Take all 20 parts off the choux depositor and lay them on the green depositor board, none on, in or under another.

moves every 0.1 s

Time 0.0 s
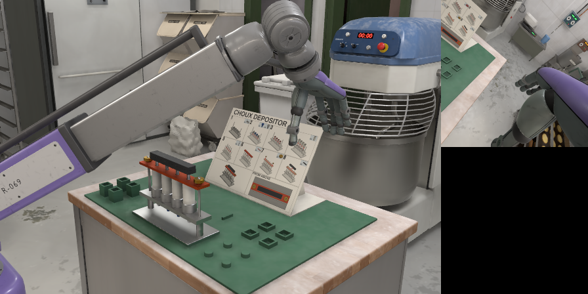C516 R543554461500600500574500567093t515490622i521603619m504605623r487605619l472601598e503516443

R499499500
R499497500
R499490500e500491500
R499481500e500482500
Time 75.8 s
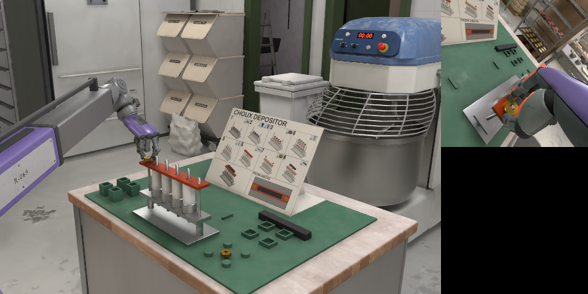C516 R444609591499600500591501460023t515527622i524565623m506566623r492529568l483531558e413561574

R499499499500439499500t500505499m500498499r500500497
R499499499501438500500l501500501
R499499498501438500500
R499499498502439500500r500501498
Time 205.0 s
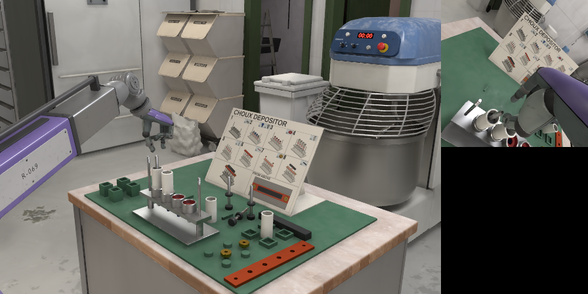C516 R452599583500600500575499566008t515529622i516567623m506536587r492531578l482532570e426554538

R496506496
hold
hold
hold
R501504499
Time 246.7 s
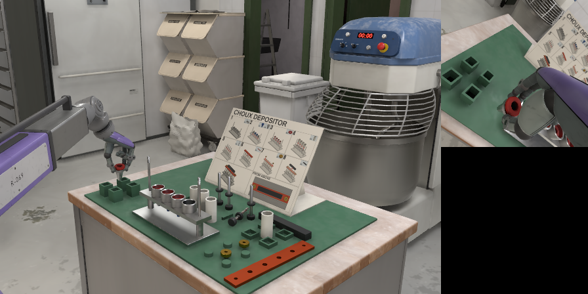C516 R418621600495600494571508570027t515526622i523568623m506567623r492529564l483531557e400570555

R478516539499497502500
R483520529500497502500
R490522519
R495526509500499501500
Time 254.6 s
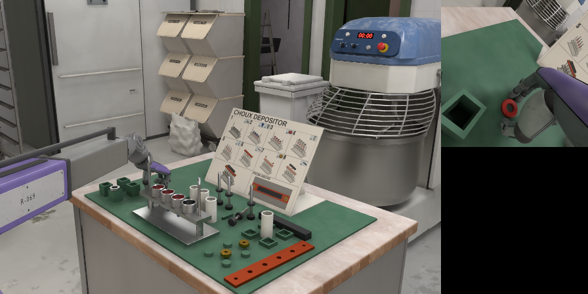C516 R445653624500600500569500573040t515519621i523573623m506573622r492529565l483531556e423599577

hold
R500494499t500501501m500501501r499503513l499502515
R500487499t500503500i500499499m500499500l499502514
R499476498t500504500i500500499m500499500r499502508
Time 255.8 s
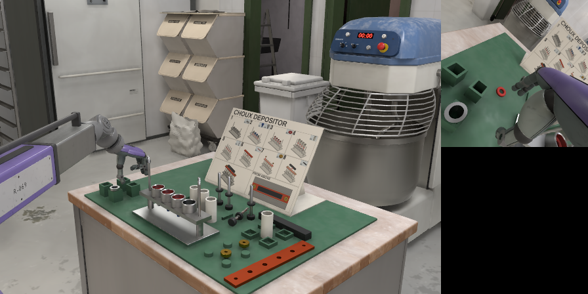C516 R427630605507600507572490568073t515504622i524592622m506592623r491532578l481532571e404583557

R474483459503503497500
R487486459503503497500
R501488459503502496500
R515490457503501496500
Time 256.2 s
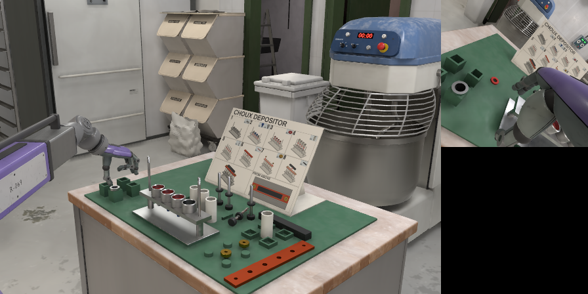C516 R423625590512599511574483565075t515503622i524593622m506593623r491532578l481532571e396580540

R526492455503500496500
R533493454503500496500
R536493454503500496500
R537493456503500496500
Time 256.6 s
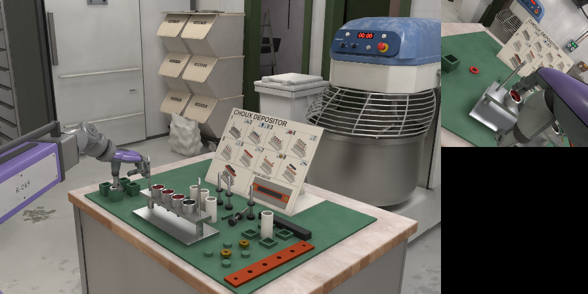C516 R436622572518597516573477565075t515503622i524593622m506593623r491532578l481532571e403580521

R538495460504501496500
R542497469504502496500
R547500479503503496500
R548502488503503495500
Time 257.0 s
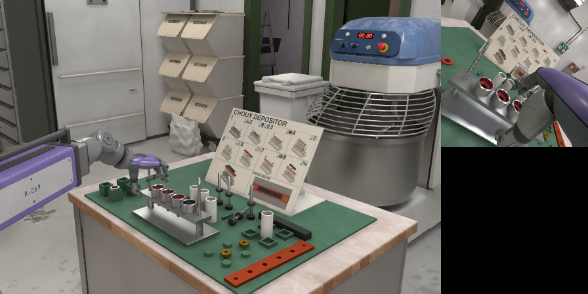C516 R453622561523595520573470562075t515503622i524593622m506593623r491532578l481532571e414581508

R543504494504503494500
R532506496507503492500
R520509498509502489500
R511511498511502486500
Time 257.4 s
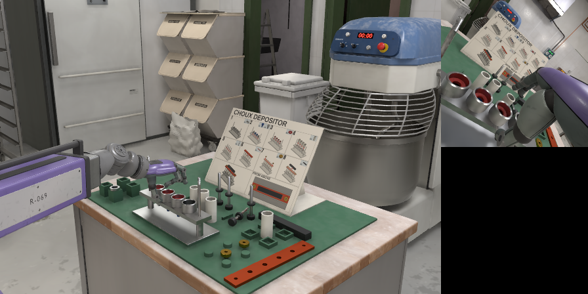C516 R465624560535590527570456556075t515503622i524593622m506593623r491532578l481532571e421588505

R504513499512501485500
R500512499512500486500
R500511499511499487500
R500508500508499490500
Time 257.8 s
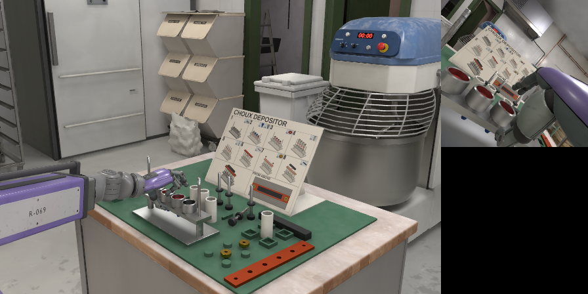C516 R466628560549578538561438549075t515503622i524593622m506593623r491532578l481532571e418601502

hold
R500500499502500499500
hold
hold
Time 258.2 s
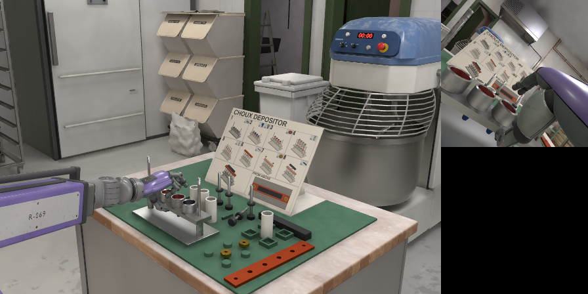C516 R466629561552574542558433546075t515503622i524593622m506593623r491532578l481532571e417604501

R500502498503501496500
R499505498506501492500
R498508497509500489500
R497509497510500487500
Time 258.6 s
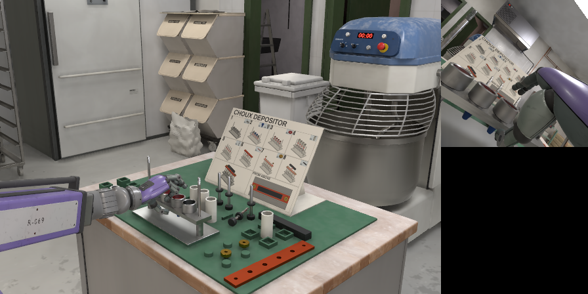C516 R466631560560564547550423540075t515503622i524593622m506593623r491532578l481532571e416611500

R497510497511500486500
R498510497512500486500
R498510497512499486500
R499510498512500486500
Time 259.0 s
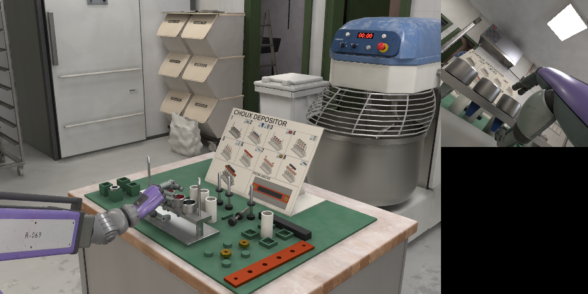C516 R465635560571543556534410527075t515503622i524593622m506593623r491532578l481532571e415625500

R500511499512500486500
R501511500511500487500
R501509500510500488500
R502507500508500490500
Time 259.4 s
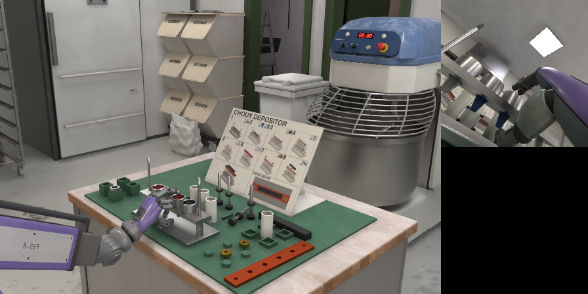C516 R465638560577522560517402514075t515503622i524593622m506593623r491532578l481532571e416639503

R505504502505500494500
R508501505t500502500i500498500m500499500
R510499507t500502500i500499500
R509499506t500508500i500496501m500496500r500499498l501500498
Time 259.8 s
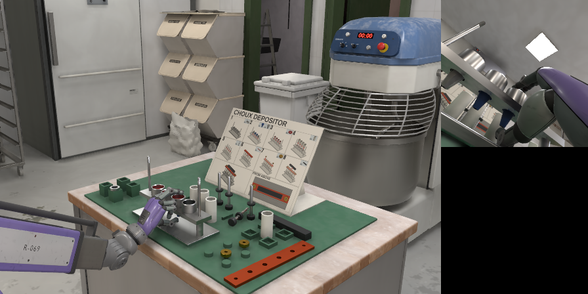C516 R468639563577518561514402511072t515505622i524591622m506592623r491532578l481532571e419644506

R505498502502500498500t500513499i500494501m500493499r500499496l502499496
R500497498504500495500t500512499i500493501m500493499r500499496
R497496496505500494500t500509500i500495501m500494500r500499496l502500496
R497496496505500494500t500506499i500496500m500496500r500499496l502500496
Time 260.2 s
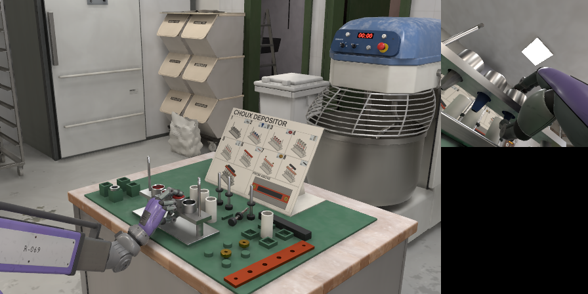C516 R468637562578510562508400506052t516518622i524584623m506584622r492530574l483531565e421646507

R498496497504500495500t499492500i500500499m500498500r500501504l499501505
R499497498504500496500t499490500i500505499m500496500
R499496498t500498500i500502500m500498500r500501504l499501505
R500496498501500499500t501508500i500498501m500496500r500499498l501501499
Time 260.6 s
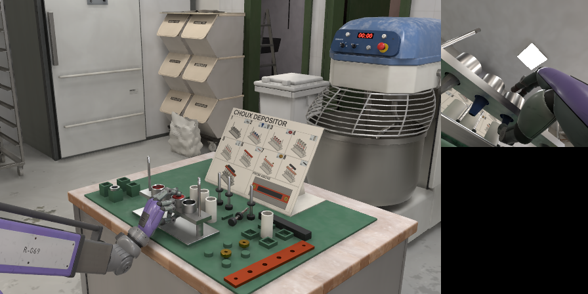C516 R467636562578504562503400502058t515510622i524587623m506581622r492532578l482532570e421648508

R500494498t501514499i500493501m500495500r500499496l502499496
R501494499m500495499r500499496l502499496
R501493499m500494499r500499496l502499496
R501494500r500499496l501500496
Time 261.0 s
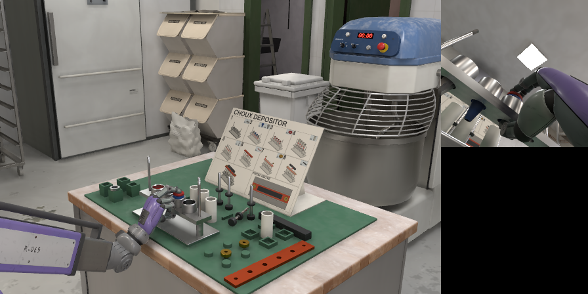C516 R467634562578504562503400502049t516517622i524582624m506580623r492530573l483531565e422647508

R502495500i500498500m500494499r500499496l501499496
R502495500t500509498m500494499r500499496l501499496
R503495500t500511498r500499496l501500497
R503496501r500499496
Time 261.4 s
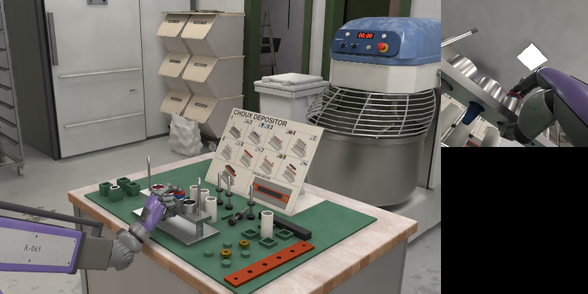C516 R468633563578504562503400502049t516515622i524580624m506578622r492529569l484530560e422646508

R503497501500500501500i500498499m500497499r500499496l500501498
R503498501499500502500r500500496
R503498501498500503500l500501498
R503499501497500503500t499511498m500496500r500500497
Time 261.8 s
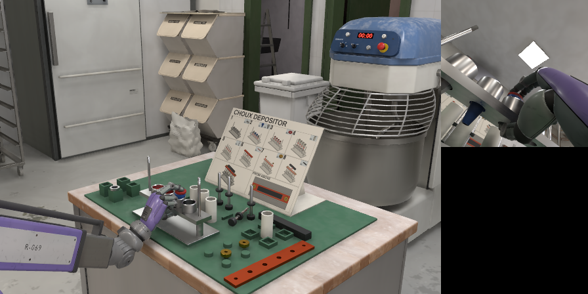C516 R469633563578507562505400504049t516516622i524580623m506578622r492529566l483531557e423644508

R502500501496500504500t499500500i500499500m500501501r499502508l499501510
R502501500496500505500t499498500i500501500m500503501
R501502500
R500503499t499498500i500501500m500503500r500501503
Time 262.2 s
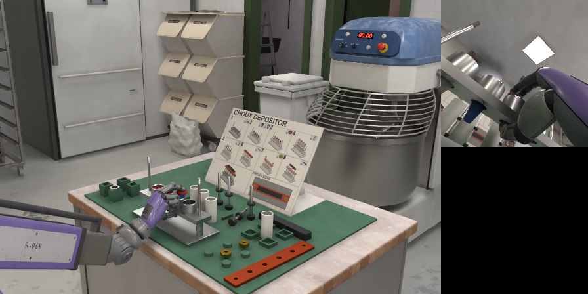C516 R470634564578513561510401508053t515514622i524582623m506582623r491531575l482532566e422642508

R500503499t500498500i500502500r500501503l500501502
R501503499i500502500l500501502
Rt500497500i500503500m500502499r500500502l500501502
R502501500r500500501l500500503
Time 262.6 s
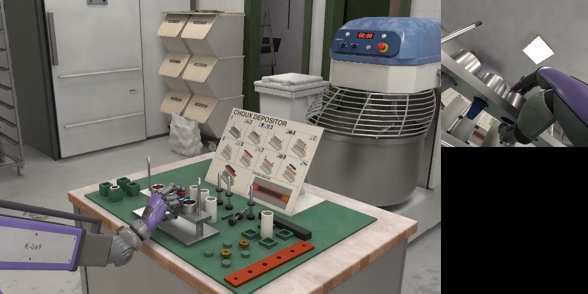C516 R470635564578513561510401508060t514511622i524586623m506586623r491531578l482533569e422643508

Rm500501500
R502499500499500501500l500500501
Ri500499500l500500501
R501497499499500502500m500499500
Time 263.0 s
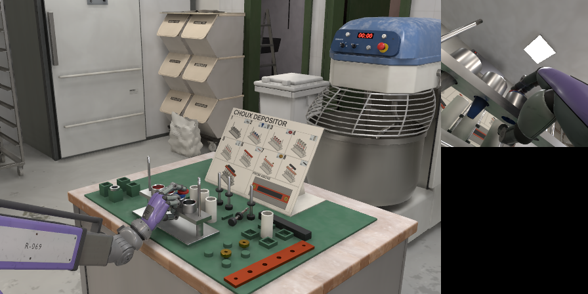C516 R470635564578514561511401509062t514510622i524587623m506587623r491531578l482532570e422642508

R501496499499500502500i500498501
R500495499498500503500t501498500i500500501m500501500
R498495498498500503500t501494500i500505500m500505500
R496495496497500504500t500492500i500507499m500507500
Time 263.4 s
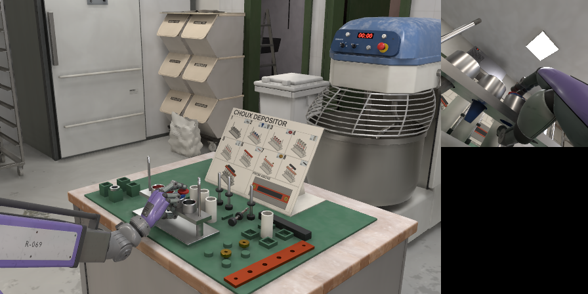C516 R470634564577519561515402512068t515506622i524589623m507589623r491531578l482532570e421640507

R494496493493500508500
R492496491489500513500
R490495490488500515500
R490493490487500516500
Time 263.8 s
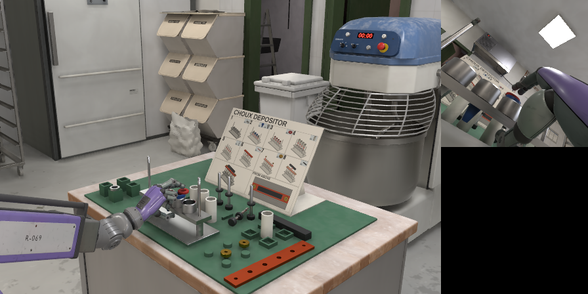C516 R466633561572540557531408525076t515502622i524593622m507593623r491531578l482532570e417629502

R494492493487500516500
R498491496487500516500
R502490500487500516500
R503490502488500515500
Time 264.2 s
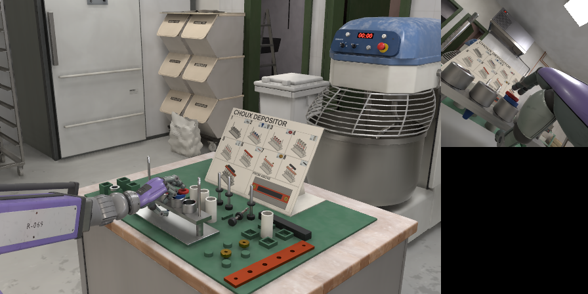C516 R465631560560564547550423540076t515502622i524593622m507593623r491531578l482532570e415614500

R503492502493500510500
R501496500497500504500
hold
hold
hold
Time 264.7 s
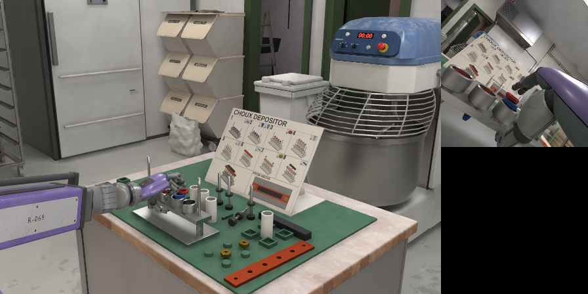C516 R465630561556570544555428543076t515502622i524593622m507593623r491531578l482532570e416608501

R503496499495500506500t500503500i500498500m500497500
R505492501490500512500t501504500r500500499l501500500
R506489503488500515500t500501500i500499500m500499500
R506489504488500516500t500502500i500497500m500497500
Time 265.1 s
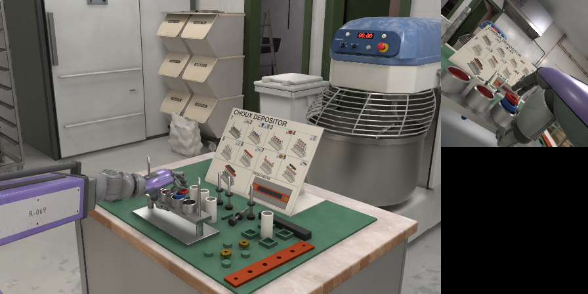C516 R467628561547580537563441550071t515504622i524591622m506591623r491531578l482532570e419600503

R506490504487500516500t500504500i500495501m500495500l500500501
R507491505487499516500i500494501m500495500
R507494506487499516500t500504500m500495500
R508496506487500516500t500503500i500496500m500496500
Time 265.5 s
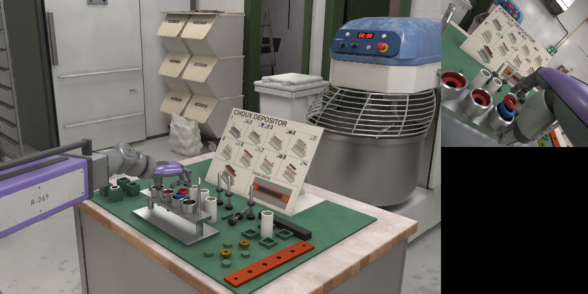C516 R469626563528594522573465558062t515508622i524585623m506585623r491531578l482532570e426587510

R508499505487500516500t500503500m500497500
R507501505487500516500t500503500i500498500m500496500
R506503503488500515500t500503500i500497500
R505504502489500514500t500503500m500496500
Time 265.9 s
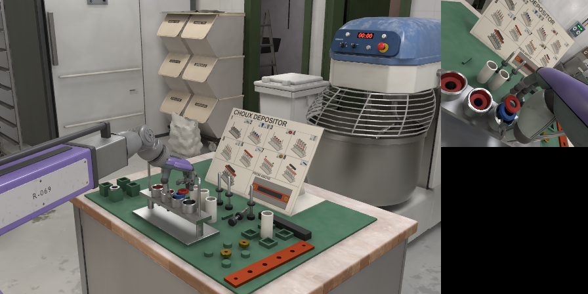C516 R471627564507600505578492562054t515512622i524581623m506581623r491531578l482532570e436579519

R503505501491500512500t500503500
R503504501493500510500t500504500i500498500
R503502501495500507500t500502500i500501500m500499500
R503500501496500504500t500507499i500498500m500496499r500499497l501500498
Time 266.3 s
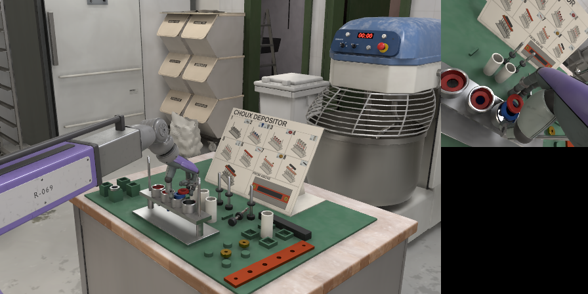C516 R471629565493600495578509562048t515516622i524579623m506578623r491531578l482532570e444577525

R502500500498500502500t501512498i499495500m500493499r500499496l502499496
R501500499499500501500t501511498i499494500m500493499r500499496
R501500499500500501500t500505500i500499500m500499500r500499496l502499496
R501500499500500501500r500499496l501500497
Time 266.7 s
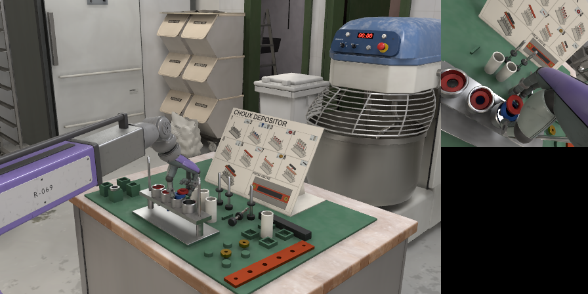C516 R471629565490599492578513561040t515518622i523575623m506572622r492530574l483531566e445576527

R500500499499500501500r500499496
R499500498t500504499r500500496l500501499
R498499497
R498499496r500500498
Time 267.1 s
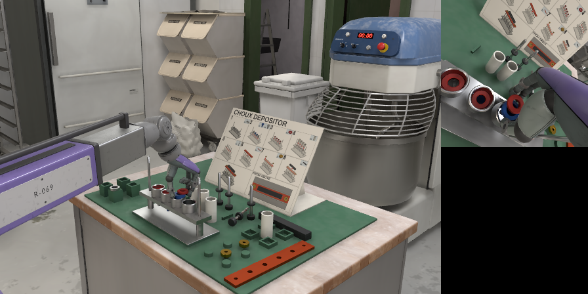C516 R471629565489599491578514561040t515520621i523576623m506573622r492530570l482531563e445576527

R498499497r500500499l501500501
R498499497500500501500t501507499i500494499m500494499
Rt501508499l501500500
Rt500497501i500496500m500500501r499501508l499501508
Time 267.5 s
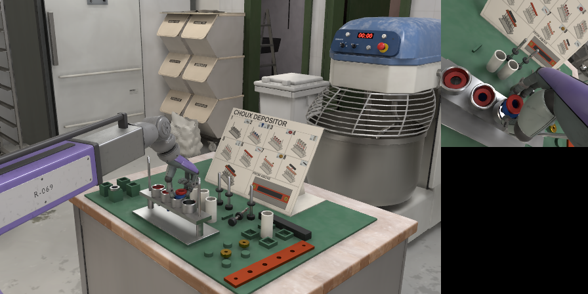C516 R470629564489599491578515561033t515524621i523573623m506571622r492530570l483531563e445576526

Ri500495500m500503501
Ri500493501
R500496498t500503500i500501500m500499500r500501501
R500493498t501511498i500498499m500494499r500500497l501500498
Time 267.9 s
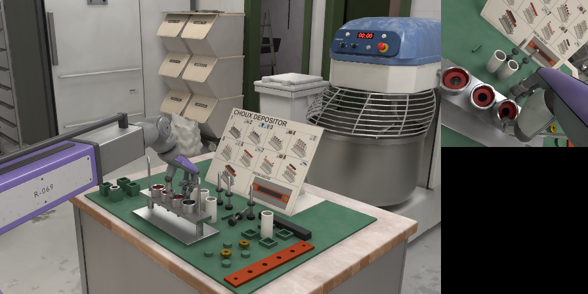C516 R470629564488599491578515561034t515521622i524569624m506572623r491531579l481532570e445576526

R499491498t501518496i499494498m500491498r500499496l502499496
R499489498t501519495i499490498m499489498r500499496
R499484498m499493498r500499496l502500496
R499480497t499491504i501503501m500503502r500501503l500502504
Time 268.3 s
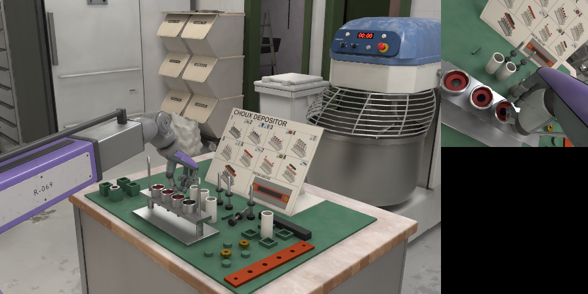C516 R470624564488599491578515561004t516542617i523560622m506561620r491530574l483531566e444572526

R499479497t499491505i501502501m501502502
R499482497t499495502i500502500r500501502l499501504
R499489498t501509497i499495499m500495499r500499496l500500498
Rt500500501i500500501m500501500r500500499l500500501
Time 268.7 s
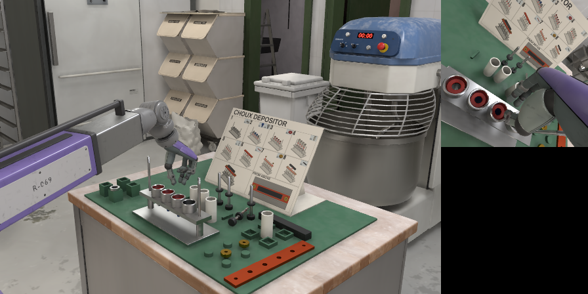C516 R469618563488599491578515561011t516536620i523562622m506562622r491531577l482532569e444567526

Rt500504499i500499500m500499499r500500499l501500501
Rt499495502i501502501m500501501r500500502l500500502
Rr500500501l500500502
R499499497502500498500t499492501i500505500m500505501
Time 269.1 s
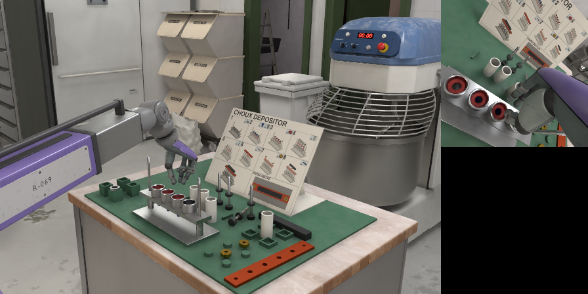C516 R469618563488599491578515561013t515535621i524563623m506562623r491531578l482532570e444567526

R497501496505500493500t500490500i500507500m500508500
R494503494509500489500t500489500i500510500m500510500
R492505492512500486500t500488500i500511499m500511500
R492506491513500484500t500489500i500511499m500511500
